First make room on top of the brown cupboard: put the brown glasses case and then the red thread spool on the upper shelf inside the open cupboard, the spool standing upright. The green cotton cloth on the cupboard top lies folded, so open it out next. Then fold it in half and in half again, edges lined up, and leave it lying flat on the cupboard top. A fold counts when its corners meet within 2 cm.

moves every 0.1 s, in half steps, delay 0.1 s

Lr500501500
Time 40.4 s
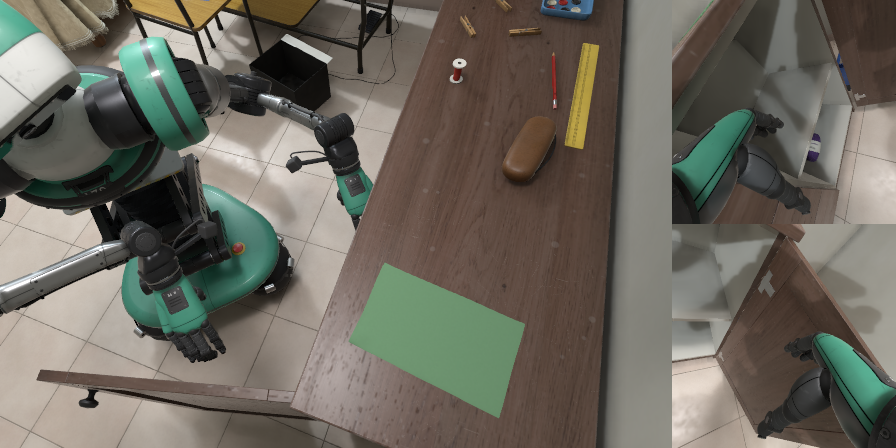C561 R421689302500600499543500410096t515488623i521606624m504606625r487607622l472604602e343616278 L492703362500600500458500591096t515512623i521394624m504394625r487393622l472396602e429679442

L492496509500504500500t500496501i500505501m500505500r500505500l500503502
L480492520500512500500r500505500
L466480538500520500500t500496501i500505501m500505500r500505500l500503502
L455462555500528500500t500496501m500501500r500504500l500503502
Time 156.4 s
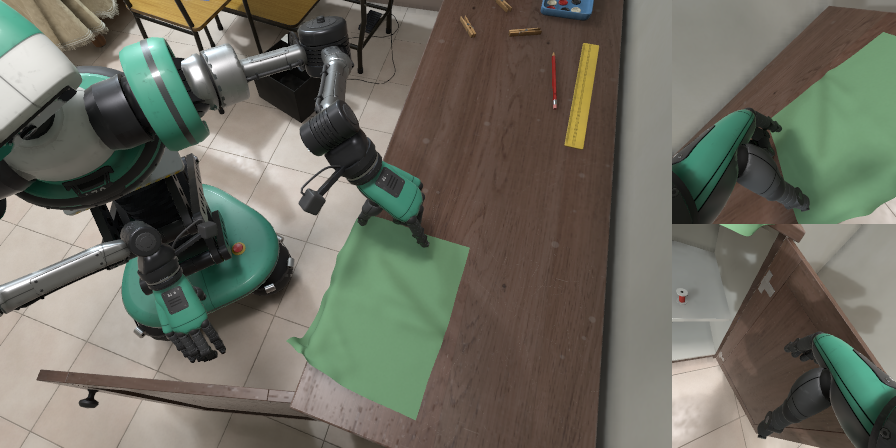C561 R421689302500600499543500410096t515488623i521606624m504606625r487607622l472604602e343616278 L511653328501600500409501541067t515509624i515398625m506456574r490459566l479461560e483631420

L540530490
L537536490500498500500
L522532495
L507526500
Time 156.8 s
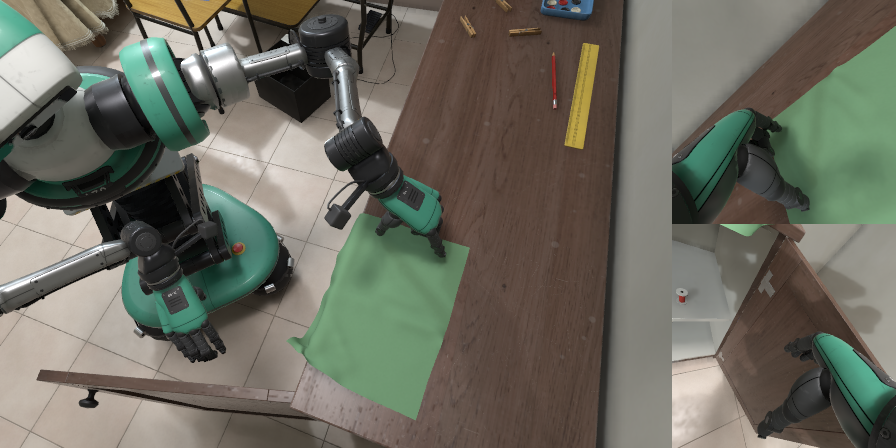C561 R422689302500600499543500410096t515488623i521606624m504606625r487607622l472604602e343616278 L518659326500600500409500541067t515509624i515398625m506456574r490459566l479461560e483630419

L500514500
hold
hold
Lt501500500i501499500
L501506503
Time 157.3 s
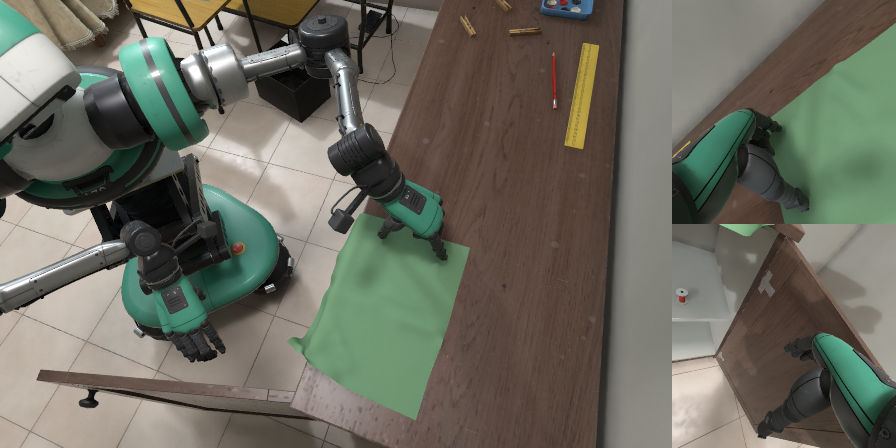C561 R421689302500600500543500410096t515488623i521606624m504606625r487607622l472604602e343616278 L519661326500600500409500541067t514509624i515398625m506456574r490459566l479461560e483631420

L511506516i501499500
L522506528500496500500t501500500i500499500e492520516
L529506540500494500500e489522521
L532506547501494498500t499499500e485526526
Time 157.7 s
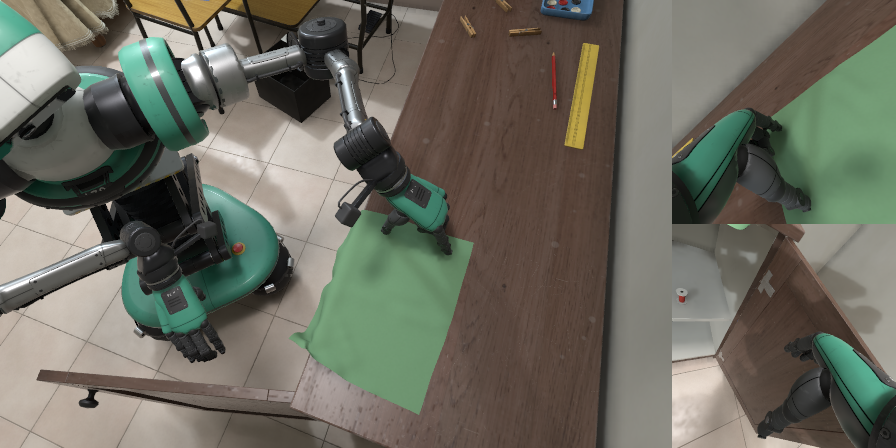C561 R421689302500600500543500410096t515488623i521606624m504606625r487607622l472604602e343616278 L522661330500600500408500539068t516510623i516397625m506456574r490459566l479461560e482633421

L531508551501494498500
L529508552
L526508552500496500500t498498500i499498499
L523508553502494501500t497497500
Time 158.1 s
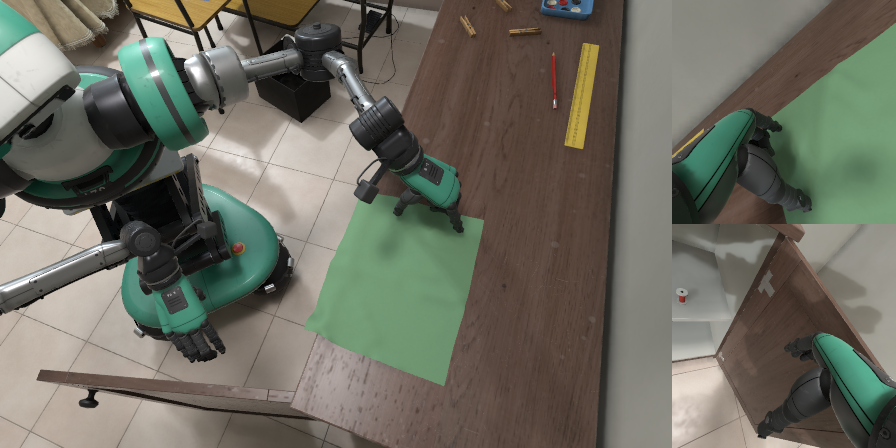C561 R421689302500600500543500410096t515488623i521606624m504606625r487607622l472604602e343616278 L528661341501600499407501536068t517511623i516398625m506456574r490459566l479461560e478641427

L518508550t497496500
L515508540501498498500t497495501
L508506524
L503508509
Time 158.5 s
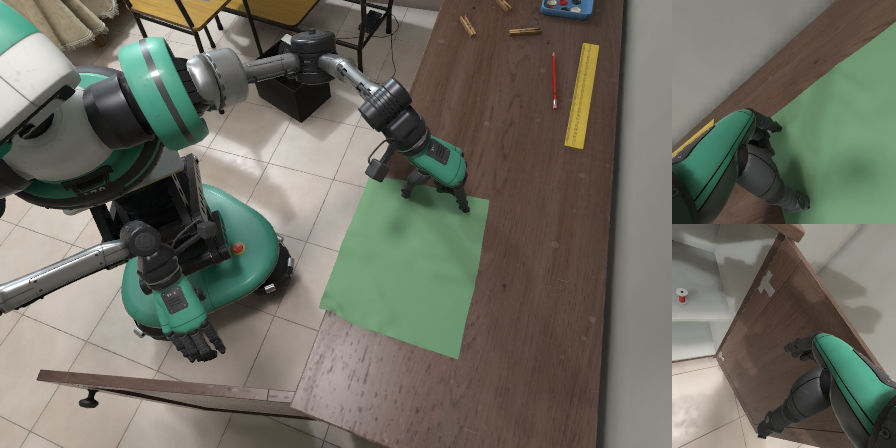C561 R421689302500600500543500410096t515488623i521606624m504606625r487607622l472604602e343616278 L531661349501600499406501534066t516509623i515398625m506456574r490459566l479461560e475645430

L502508504
hold
Li500497499
hold
Li499496498
hold
L501508503500500500500t497497500
hold
Li500497498
Li501497499
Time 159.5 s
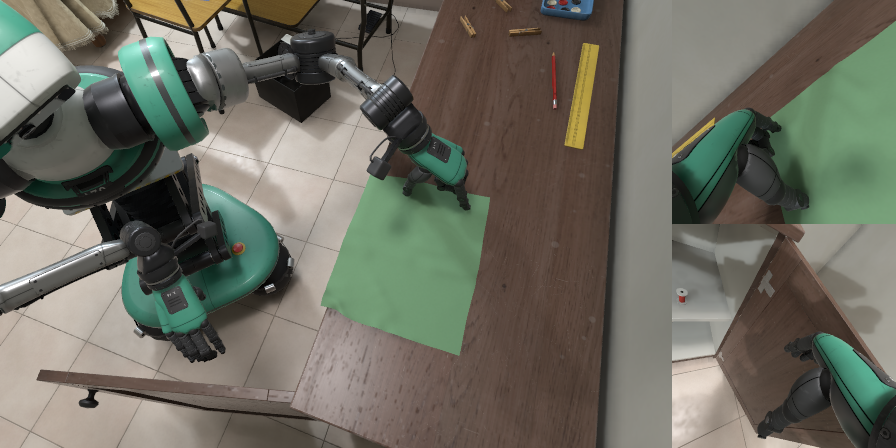C561 R421689302500600499543500410096t515488623i521606624m504606625r487607622l472604602e343616278 L531661349500600499406501534065t515507623i515397625m506456574r490459566l479461560e475645430

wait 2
Lt499498501
hold
Li501497498
Lt499498500i500496498
L500508504
L500508512501502498500i500495498
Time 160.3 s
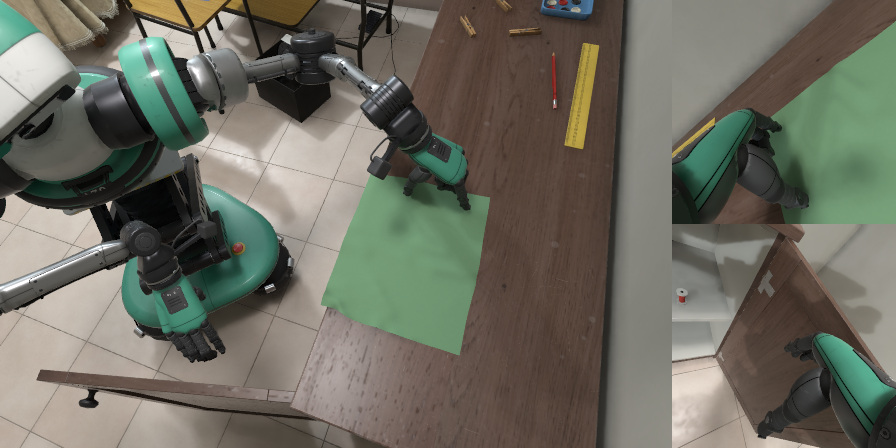C561 R421689302500600499543500410096t515488623i521606624m504606625r487607622l472604602e343616278 L532661349500600500406500534065t515507624i515397625m506456574r490459566l479461560e475645430

L501508517501504498500i500495497
L500508519500506500500
L500508514i500495497
hold
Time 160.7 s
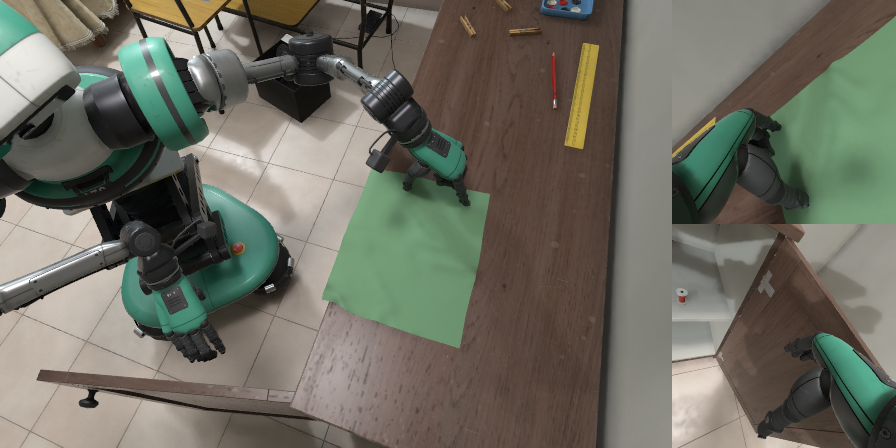C561 R421689302500600500543500410096t515488623i521606624m504606625r487607622l472604602e343616278 L531661352500600500407500536065t516506624i515396624m506456574r490459566l479461560e474647431

L500508504
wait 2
Rm500499500
Ri498500500m500485500r500492501l500499501
Ri496500500m500453485r500462496l502480507
Ri495500500m501445465r502438471l505448498
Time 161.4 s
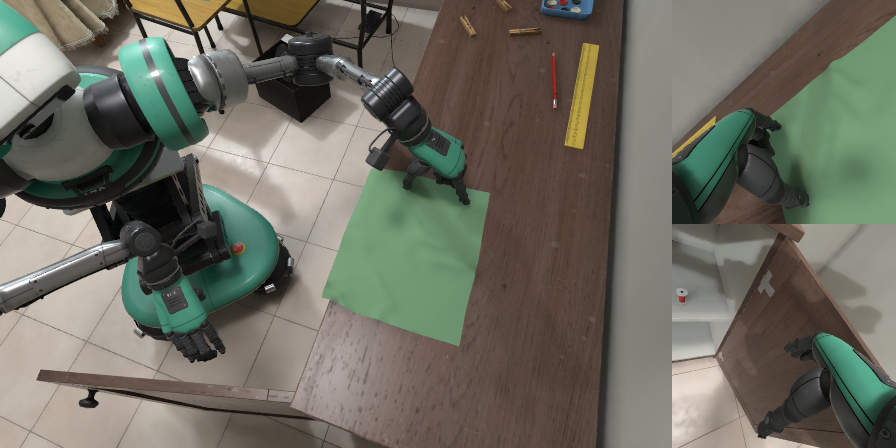C561 R421689302500600500543500410096t515488623i520606624m504596625r487601622l472603603e343616278 L531661353500600500407500536065t516506624i515395624m506456574r490459566l479461560e473648432

Rm502460454r502448450l507438471
Ri498500500m502484465r503475452l505460452
hold
Rl500501483 Li500496497
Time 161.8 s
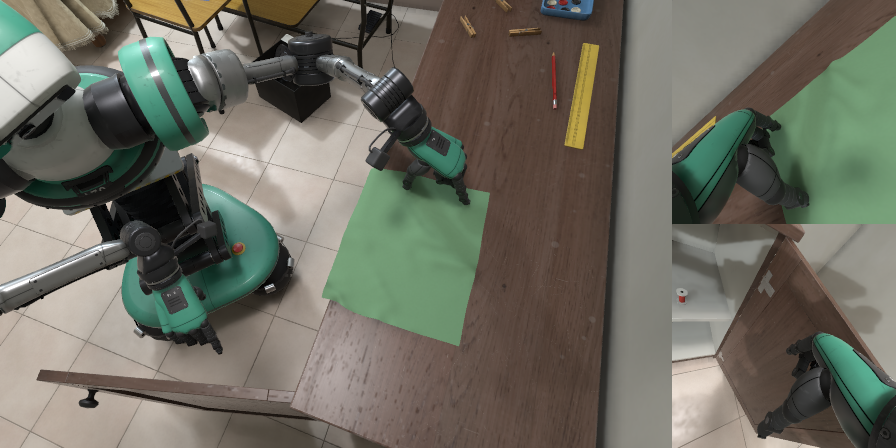C561 R421689302500600499543500410072t515488623i516604624m506545580r490540575l479538577e343616278 L531661353500600500407500536065t516506624i515395624m506456574r490459566l479461560e473648432

Rl500501497
R504496500500496500500t500505501i500495501r500500499l500500498 L501496503499502497500t497499500
R508488503502490501500t500511501i500489501 L500478504499506497500
R514476504504482500500t500512501i500488501 L494460510498512496500t500491502i500504501
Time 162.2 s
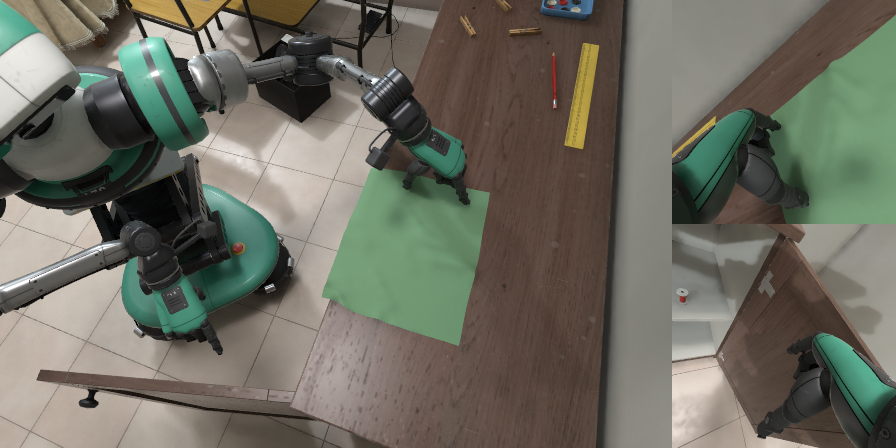C561 R422688302500600500544500410070t515489623i515604624m506544575r490540567l478539561e343616278 L531661353500600500407500537065t515506624i515395624m506456574r490459566l479461560e473648432

R521466504506474499500t500513500i500488500 L483452520494522494500t502486501i500511501
R525462506507468500500t500512500i500487500 L474458529492530490500i500512501
R526458507507464500500t500513500i500487500 L473470535490534489500t501492499i500509499e466538523
R529458507508464498500t500513500i500488500 L473480535490534489500t500491500i500510500
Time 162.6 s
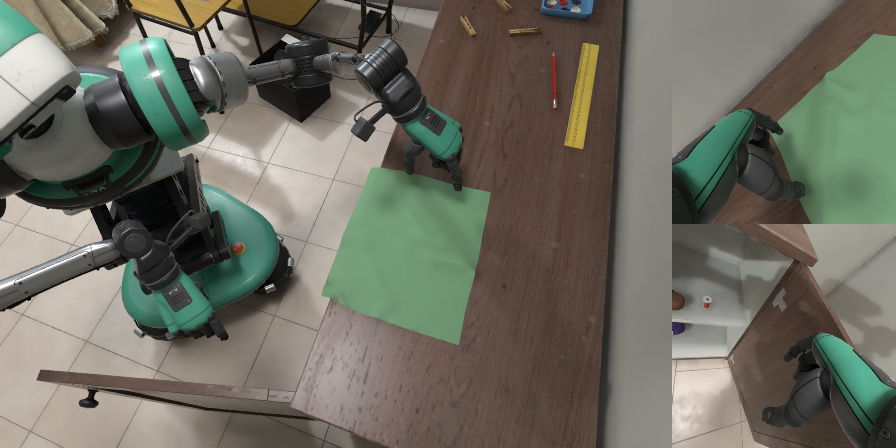C561 R426682303499600503560503420045t515505624i515587625m506544575r490540566l478539560e340613277 L528652357504600496414506550047t515493625i515406626m506456574r490459566l479461560e471652433

R532458506508464498500t500505500i500496500m500500499r500501499l501501499 L473482535490532489500t500494500i500512500
R534460506508466495500t500499500r500501500l501500500 L471482534489532488500i500513500
R535464508506466494500t500502500i500498500 L468488534489532488500t500498500i500505500
R540466509507464493500 L465492532486530489500t500498500i500505500
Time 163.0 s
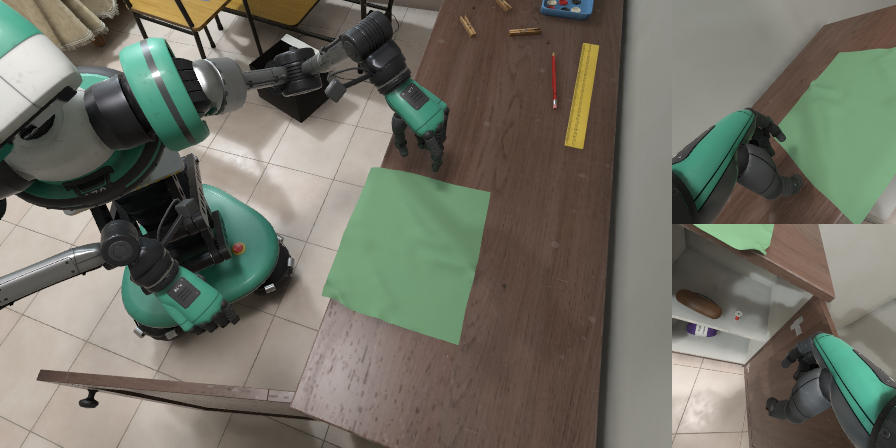C561 R434672305499600509581506442032t515514624i515578625m506544574r490540566l479539559e338612277 L522648365512598485432520571031t515485625i515422625m506456574r490459566l479461560e460664437

R544468509508464491500t500501500i500499500m500500501 L464496529484530488500t500498500
R547472509506466490500t500505499i500494499m500500499r500500498l500501499 L461502527480528487500t500501500i500501500
R550474508506468487500t500502500i499500500m500500501r500499500l500501500 L459508526477524488500t500495499i500505499m500500499r500500499l500500499
R551476509505468484500t500504500i500497500m500500499r500500499l500500499 L456512524477524488500t500498500i500501500m500500501r500500501l499500500
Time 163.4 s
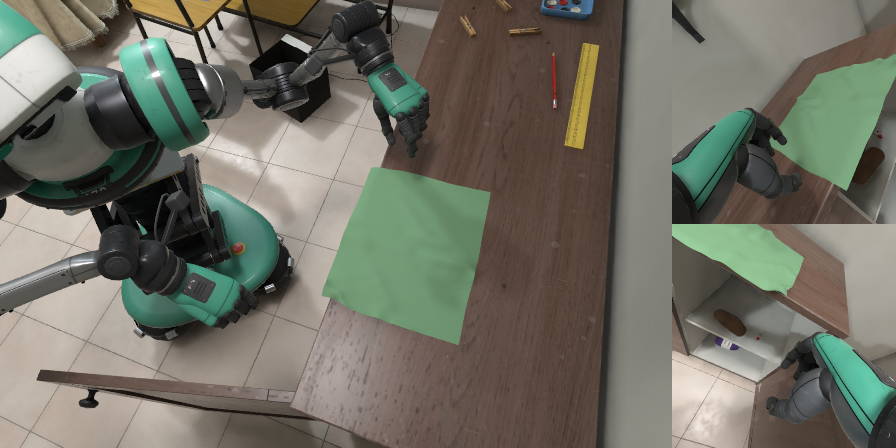C561 R444665307501599514594503466025t515518624i515573625m506544574r490541565l479539559e341615277 L514647370517593468452536580029t515484625i515424625m506456574r490459566l479461560e449676436

R550480508505470484500t500499501i500503501m500500501r500500501l500500501 L454518520474522488500t500496500i500503500m499500500r499500500l500500499
R543482506506474487500t500499500 L452522519472520489500t500501500i500498500m500500501r500500501l500500501
R530488505504482491500i500502500 L453526517472518489500t500501500
R517492504502490494500 L456530512472516489500
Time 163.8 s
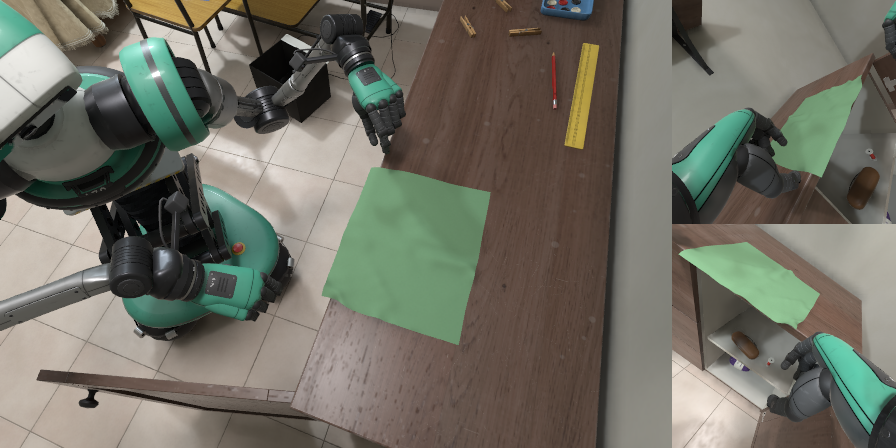C561 R454661309507598519599495487026t515519624i515575626m506544574r490540566l479539560e345620278 L504651374520583448469556577025t515481624i515426625m506457574r490460566l479461559e434688429

R506496502 L460536507469514489500
L466542502469512489500
L474546495468508491500
L481542493473504494500
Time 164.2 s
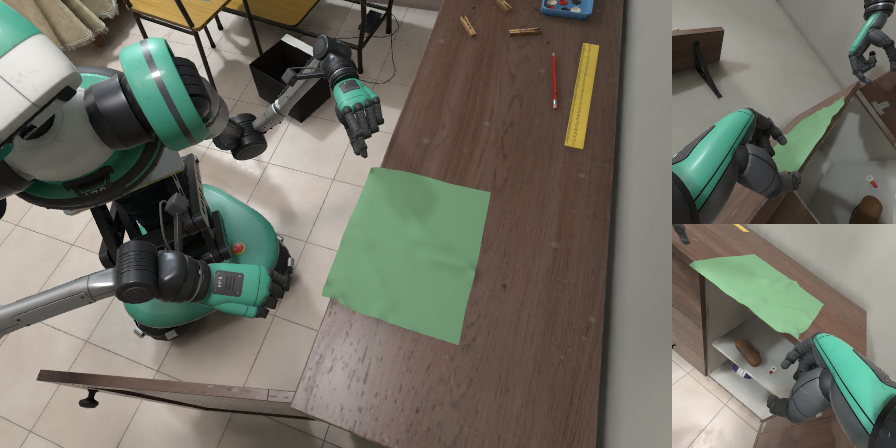C561 R456660310508598520599494489026t515518624i515575625m506544574r490540566l479539560e346621278 L496658375522566428482575564026t515482624i515425625m506456574r490460566l478461560e418697416

L487532494482502495500
R500500500 L493520496489502498500
L497508498
L498502499500500500500
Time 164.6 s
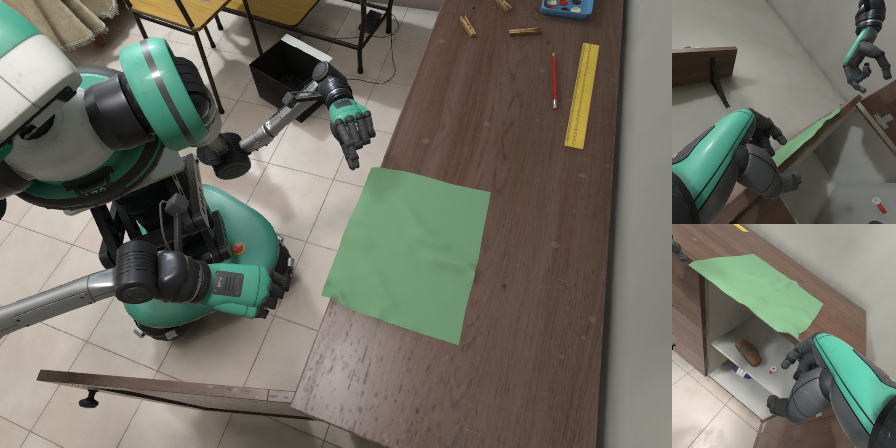C561 R456660310508598520599494489026t515518624i515575625m506544574r490540566l479539560e346621278 L493663373522556420485583554026t515482624i515425625m506456574r490460566l478461560e413699410

hold
hold
hold
R505502503502498497500e497494501
R514506504504496491500e497498501
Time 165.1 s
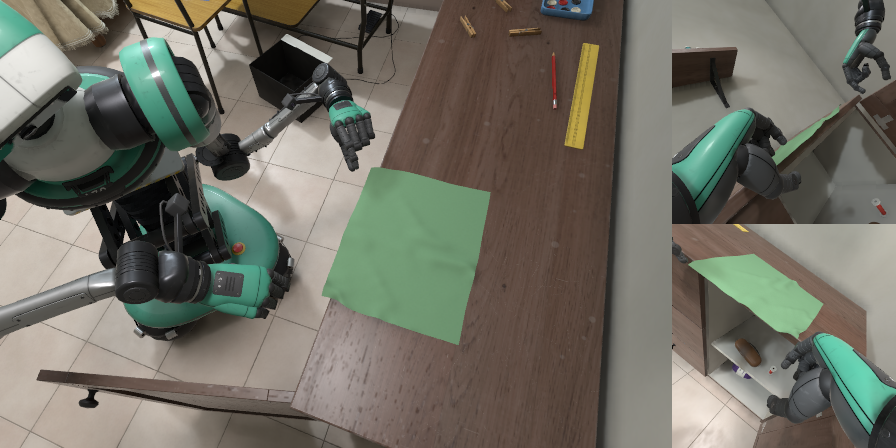C561 R456660310508598520599494489026t515518624i515575625m506544574r490540566l479539560e346621278 L493664373522556420485583554026t515482624i515425625m506456574r490460566l478461560e413699410

R520510506505496484500e498502499
R526514507507496478500e497506498
R532514506508494472500e497508498
R533510504510492466500e497506498
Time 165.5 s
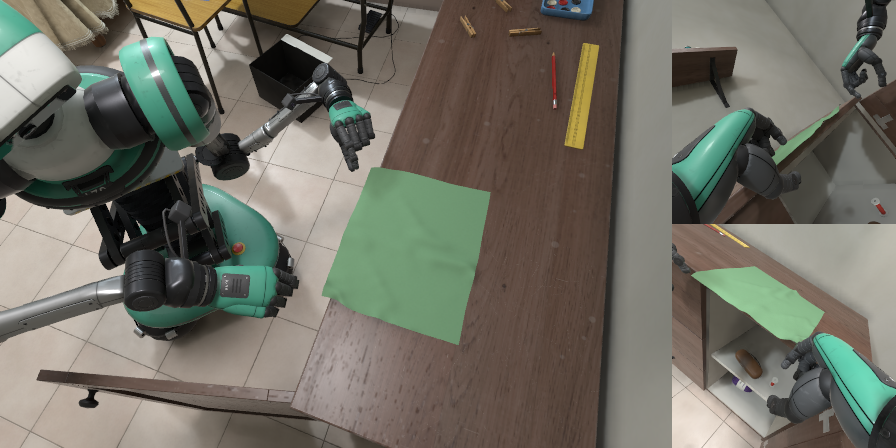C561 R460663311518595524598483492026t515518624i515576625m506544574r490540566l479539560e346621278 L493664373522556420485583554026t515482624i515425625m506456574r490460566l478461560e413699410

R529512502512494463500e495508497
R526510500512496460500e495510497
R521506497510496459500e495510497
R513502494509496460500e497508498
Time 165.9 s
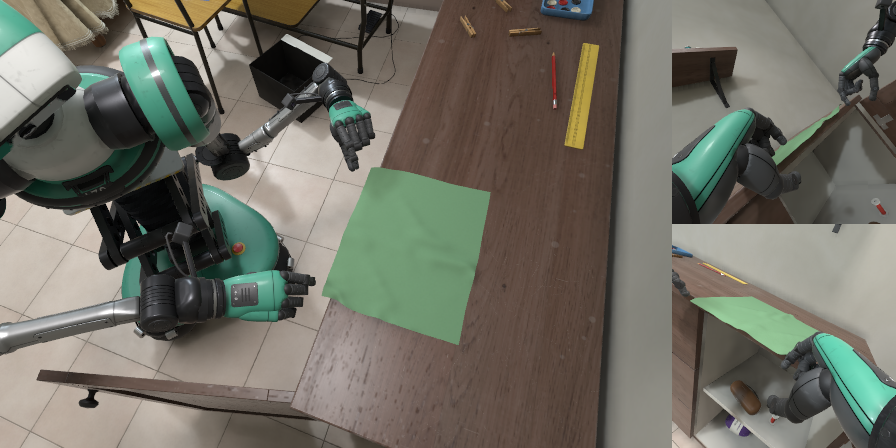C561 R469665312544583534589455494026t515518624i515576625m506544575r490540566l479539560e345623278 L493664373522556420485583554026t515482624i515425625m506456574r490460566l478461560e413699410

R506498490509498463500e497508498
R501496487508500465500e497508498
R497498486505500470500e497508498
R496496488503500476500e498506499
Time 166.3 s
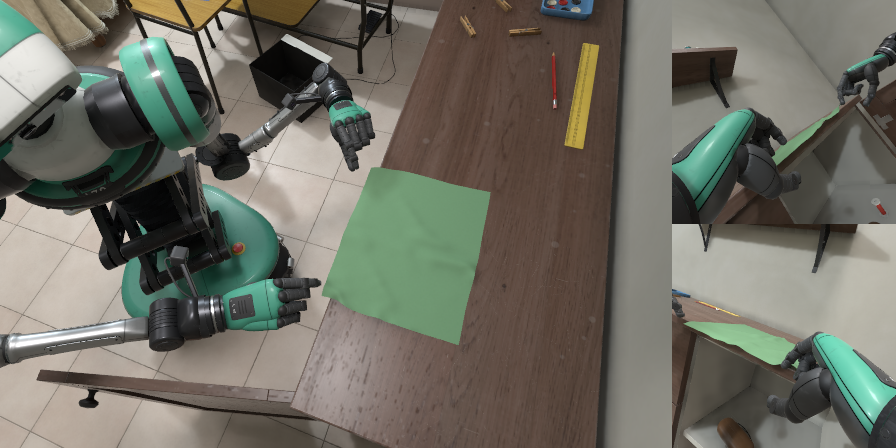C561 R471664310564566540574433492026t515518624i515576625m506544575r490540566l479539560e344624277 L493664373522556420485583554026t515482624i515425625m506456574r490460566l478461560e413699410

R495496492504500483500e500506500
R495498497502502489500e498502499
hold
R500500500500500500500
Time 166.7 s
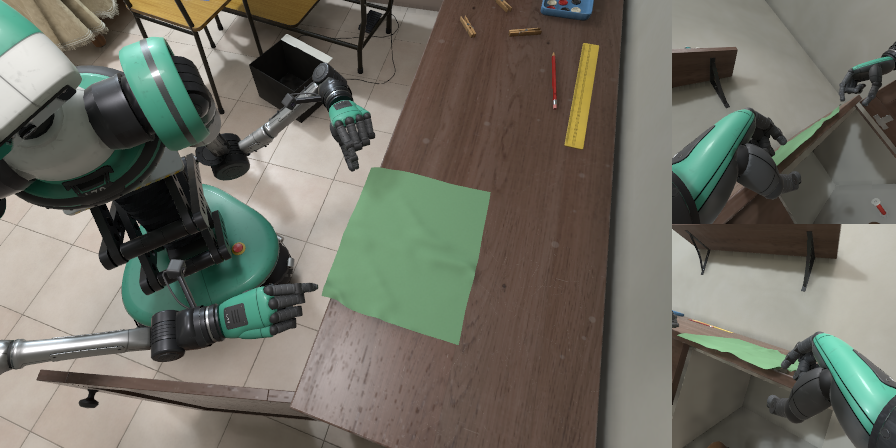C561 R470663309571558541566426490026t515518624i515576625m506544575r490540566l479539560e344625277 L493664373522556420485583554026t515482624i515425625m506456574r490460566l478461560e413699410

hold
hold
R511498498 L513498494
R523496493 L526498488
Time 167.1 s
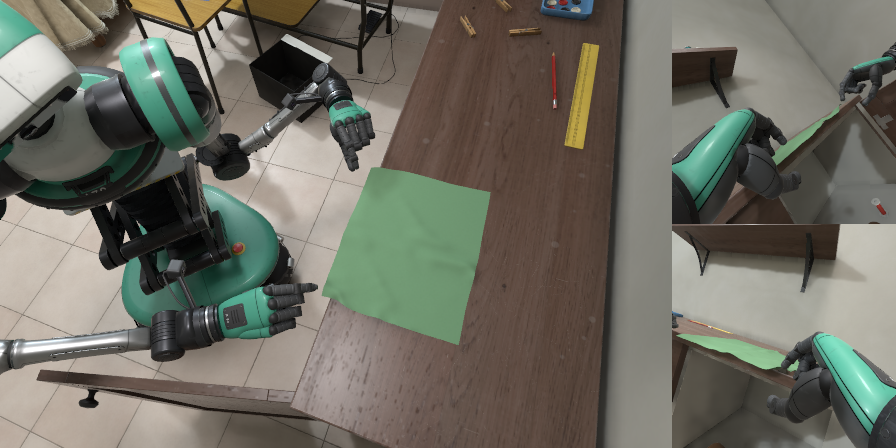C561 R470663309571558541566426490026t515518624i515576625m506544575r490540566l479539560e345624278 L493663373522556420485583554026t515482624i515425625m506456574r490460566l478461560e414699410

R531496492 L536498485
R534494491 L536498485
R533492490 L533498486500502500500
R530494491500500500500 L526498488
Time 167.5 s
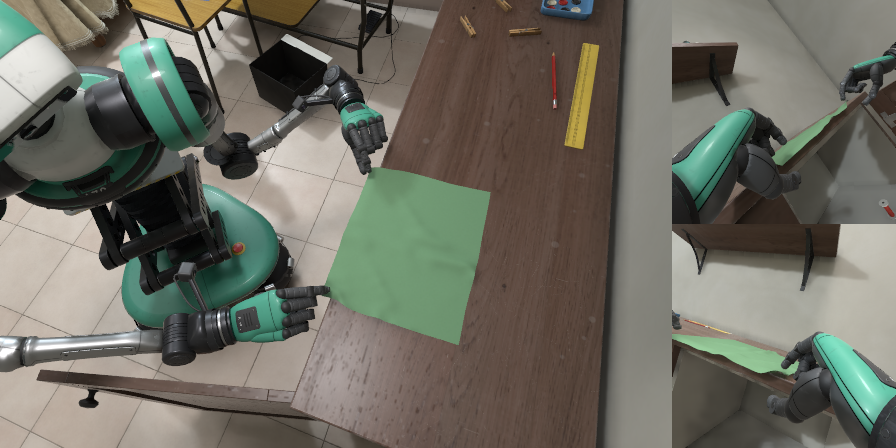C561 R476662307571558541567426490026t515518624i515576625m506544575r490540566l479539560e350624280 L500663370522556420485583554026t515482624i515425625m506456574r490460566l478461560e419699410

R527494491 L514498493
R523494493
R512496496
hold
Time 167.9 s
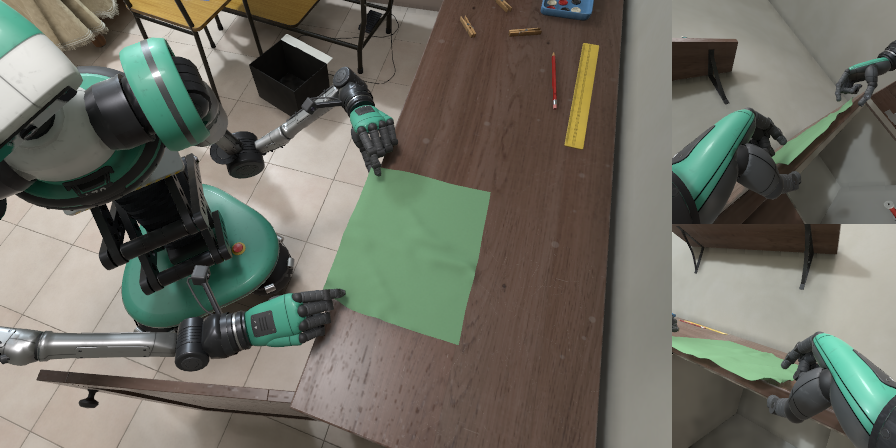C561 R483661305570558541567426490026t515518624i515576625m506544575r490540566l479539560e356623284 L504663368521556420486583554026t515482624i515425625m506456574r490460566l478461560e423699410

hold
hold
R503498507e498514499
R504496512t500503500i500498500e497516498 L500500500500498500500t500497500i500502500
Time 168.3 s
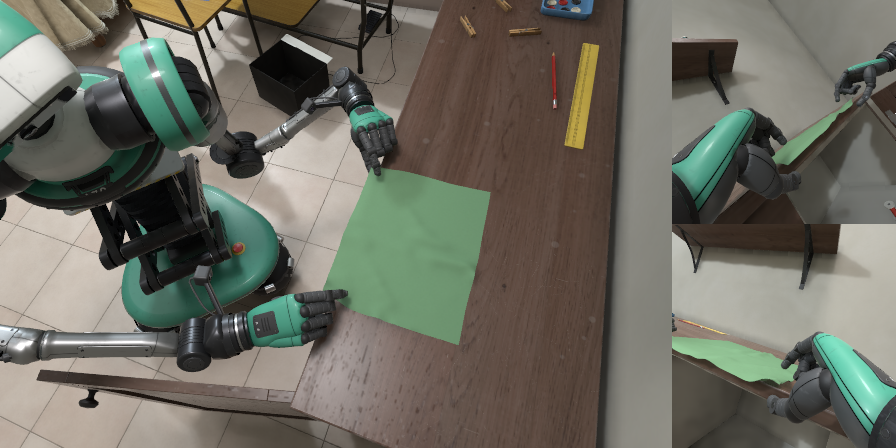C561 R483661305571558541567426490026t515518624i515576625m506544575r490540566l479539560e356623284 L504663368521556420486583554026t515482624i515425625m506456574r490460566l478461560e423699410

R505496508t500505500i500495500e500510500 Lt500495500i500504500
Lt500495500
R500498500t500504500i500495500 Lt500495500i500504500
Rt500504500i500496500 Lt500496500i500503500
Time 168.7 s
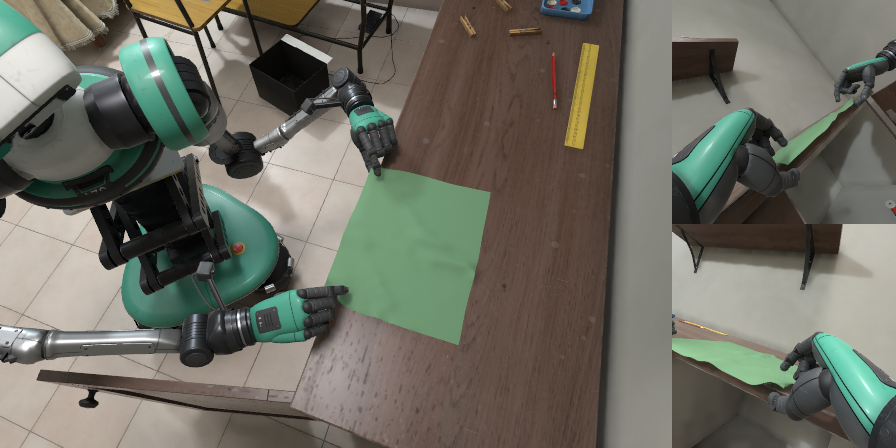C561 R484661306571558541567426490020t515523624i515571625m506544574r490540566l479539560e356625284 L504663368522556420485583554020t515477624i515428625m506456574r490460566l478461560e422699410

Ri500495500 Lt500496500i500503500
Rt500504500i500495500 Lt500496500i500503500
Rt500504500i500495500 Lt499496500i499503500
Rt500504500i500495500 Lt499496500i499503500
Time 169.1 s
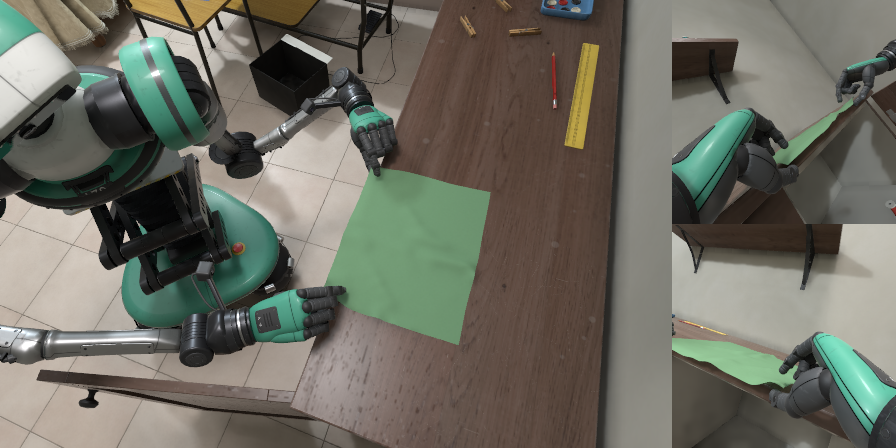C561 R484661306571558541567426490012t516528624i516565625m506544575r490540566l479539560e356625284 L504663368522556420485583554012t515472625i515432625m506456574r490460566l478461560e422699410

Rt499504500i500495500 Lt500496500i500504500
Rt499499500i500495500 Lt500496500i500504500
Ri500495500 Lt500495500i500504500
Ri501495500 Lt500495500i500504500
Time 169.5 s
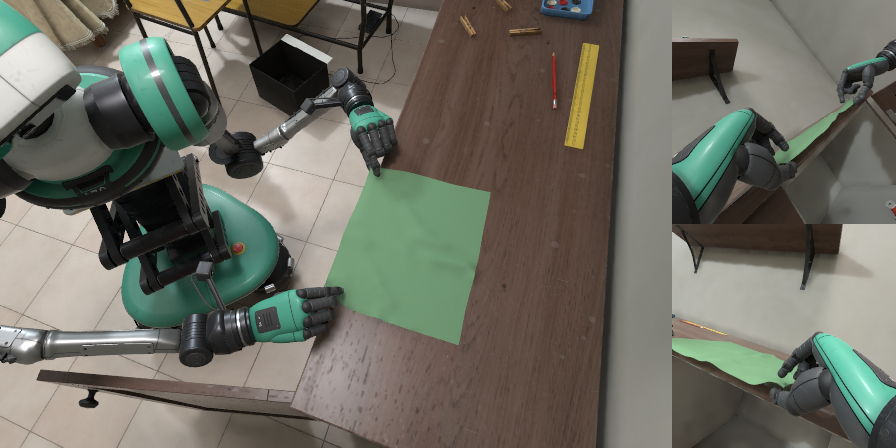C561 R484661306571558541567426490008t515528625i516559626m506544575r490540566l479539560e356625283 L504663368522556420485583554006t515468625i515436625m506456574r490460566l478461560e422699410

Ri501495500 Lt500495500i500504500
Ri501494500 Lt500495500i501504500
Rt500502500i500496500 Lt500494499i501505500
Rt500508499i500495498m500500498r500500498l500500498 Lt500494499i501505500
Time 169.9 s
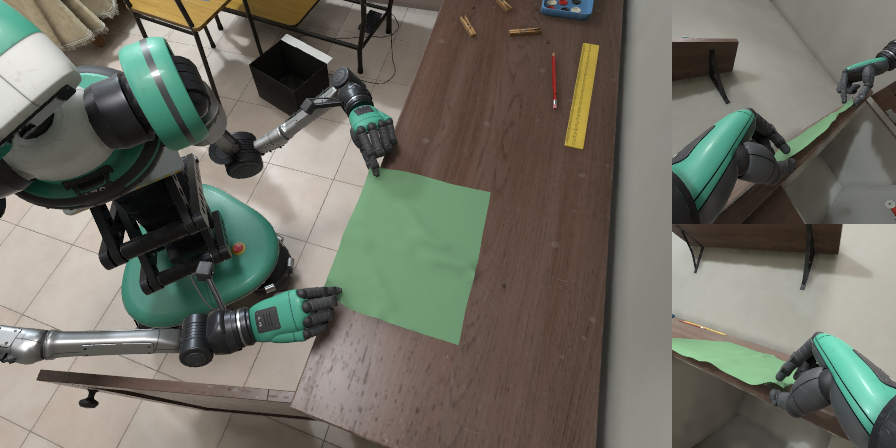C561 R484661306571558541567426490006t515527624i517553626m506544575r490540566l479539560e356625284 L504663368522556420485583554000t516463625i516441625m506456574r490460566l478461560e422699410

Rt500509499i501494498m500500497r500500497l500500497 Lt499495499i500505500
Rt500508498i501496498m500500497 Lt499494500i500505500
Rt500507498m500500497r500500497l501500497 Li501506500
Ri500499500m500500497r500500497 Lt499493499i501507499
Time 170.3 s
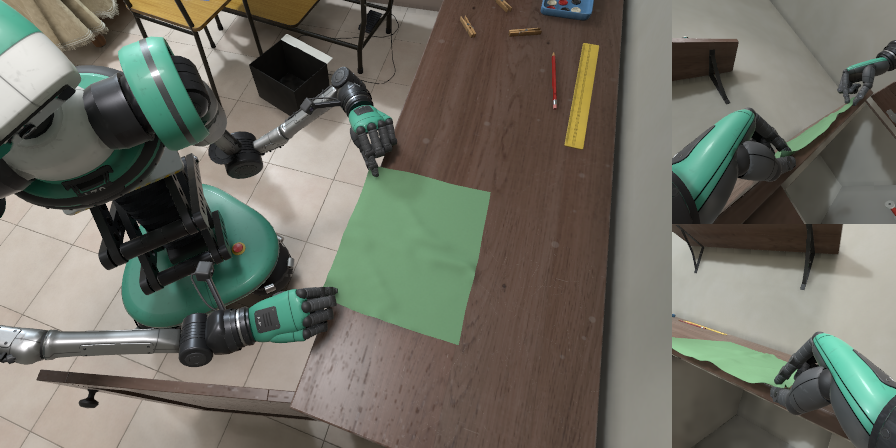C561 R483661307571558541567426490000t516532624i518547624m506544571r490540563l479539557e355625283 L503663368522556420485583554000t516460626i516444626m506456574r490460566l478461560e422699410

Rm500500497l500500498 Lt499493499i501508498
Rm500500497r500501498l500501498 Lt499492497i501508497m500500499r500500499l500500499
Rt499506499i500498499 Lt500488496i502512496m500500497r500500497l501500497
Rm500500498r499501498
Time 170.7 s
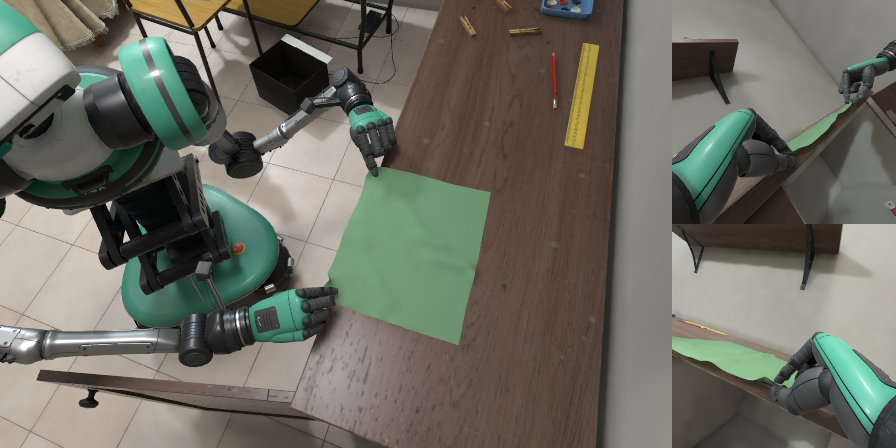C561 R483661307571558541567426490000t516532624i517547624m506544567r491541560l479540554e355625283 L503663368522556420485583554000t516460626i516446626m506456573r490460565l479461559e422699410

Lm500500497r500500497l501500497
Lm500500497r500500497l500500498
Lm500500497r500500497l500500498
Lm500500497l500499498
R503498499 L502498501m500500497r500499498
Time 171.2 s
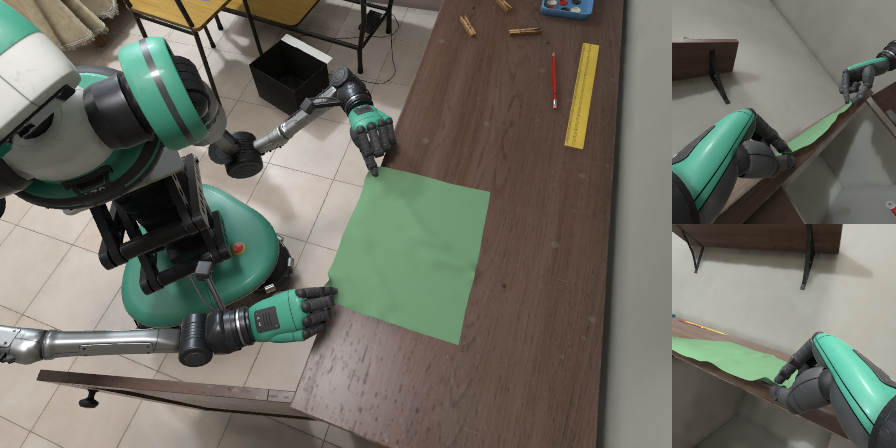C561 R483661307570558541567426490000t516532624i517547624m506544566r490541559l479541554e355625283 L503663368522556420485583554000t516460626i516446626m506456569r490460561l479461556e422699410

R501488498501500498500e495508497 L502488501l500499499
R501474498503502495500e488514492 L502474501
R498460496507502493500e485510490 L500454500498500499500
R498448496511502490500e485504490 L500440500
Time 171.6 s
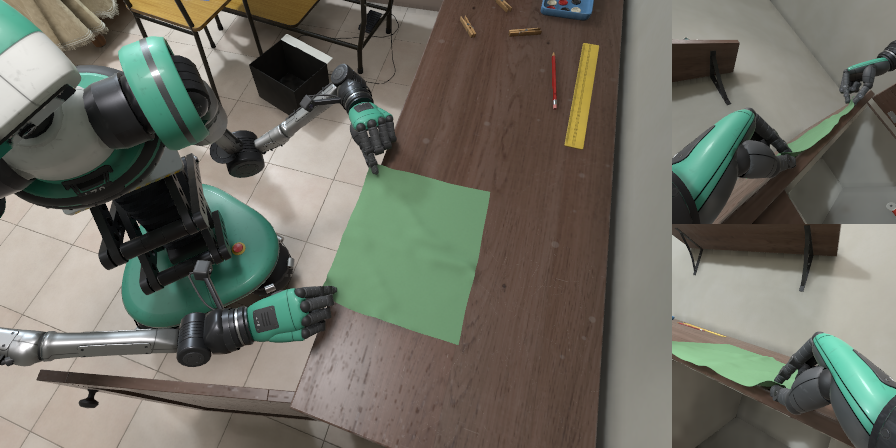C561 R483658306572557541566425489000t516533624i517547624m506544566r490541559l479541554e354627283 L504660368522556420485583554000t516460626i516446626m506456566r490459559l479460554e423698411

R496436495515504488500t500504499i500499500m500500501e485502490 L499430502t500489497i502510497
R494428498516502486500r500500501e484502492 L499424502t499490497m500500501
R492426497517502485500l500500501e485504493 L497420501i501510497r499500500
R495428497518502483500t500504499i500497499m500500501 L497422501r499500501l500500501
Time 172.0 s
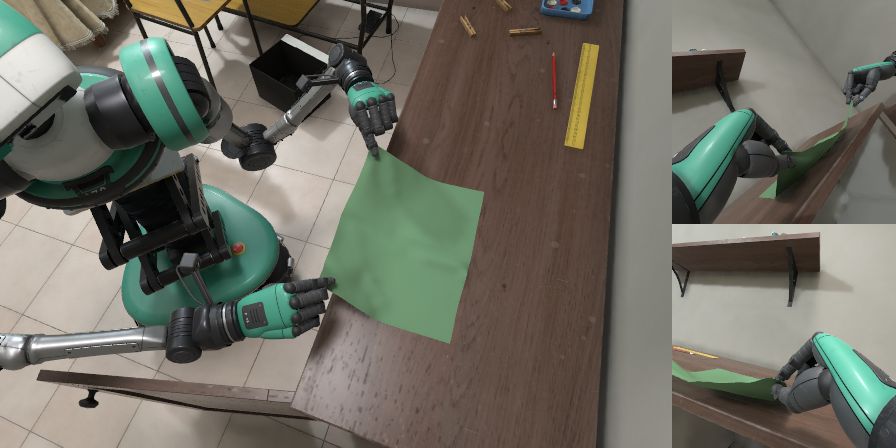C561 R483645306576547545559422480000t515534624i517549625m506544567r490541559l479541554e351627281 L504646369522556420485583554000t516460626i517446626m506456566r490459559l479460554e432696415

R496436495517502485500t500505499i501496499 L497430501m500500501
R497444498515502488500 L499438502
R496456500511502490500 L497452501
R497470501506500494500 L497468501
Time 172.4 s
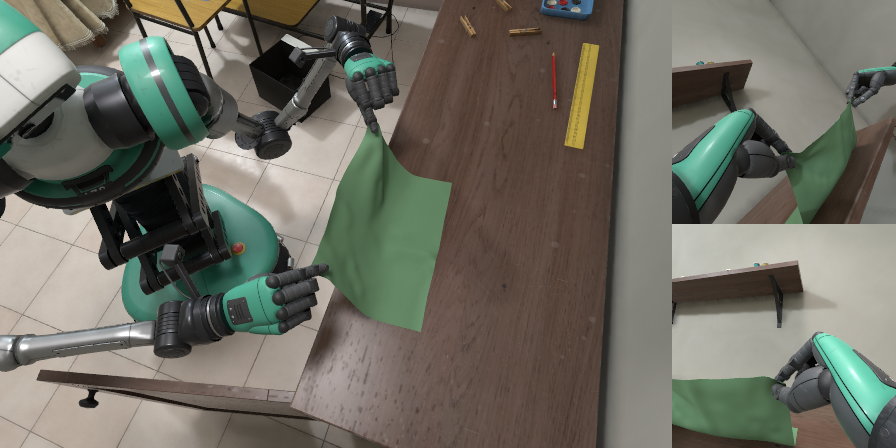C561 R482630305581532548550419469000t515535624i517549625m506544568r490541560l478541555e349629280 L503631369522556420485583554000t515460626i516446626m506456568r490459560l478459555e442690419

R500486500504500498500 L499484502
R500494500
hold
hold
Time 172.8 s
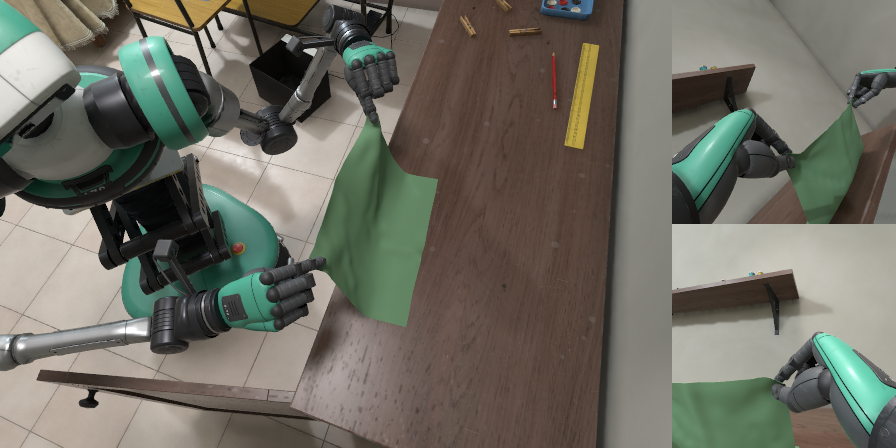C561 R482626305582529549548419466000t515535624i518549625m506544568r490541560l478541555e348629279 L503626369522556420485583554000t515460626i516446626m506456568r490459560l478459555e445688420

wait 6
L500498500500502500500
hold
hold
hold
